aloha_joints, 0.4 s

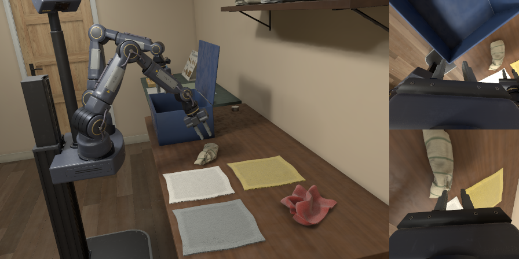R joints -41 51 -38 96 -5 25 -53, 569 -116 130, 38 -10 -92, 87 -29 39, 32. L joints -27 13 -16 99 -17 73 63, 416 190 302, 0 0 -100, 71 -70 0, 40. Torso joints 545. Base. Camera 247 -1635 711, 17 93 -33, 98 -20 -8
[-0.477, 0.229, -0.272, 1.734, -0.294, 1.268, 1.103, 0.36, -0.710, 0.892, -0.655, 1.670, -0.090, 0.428, -0.923, 0.29, 0.545, 0.000, 0.000, 0.000]

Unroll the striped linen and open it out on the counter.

[-0.477, 0.229, -0.272, 1.734, -0.294, 1.268, 1.103, 0.36, -0.578, 0.905, -0.604, 1.553, 0.009, 0.643, -0.877, 0.32, 0.545, 0.000, 0.000, 0.000]
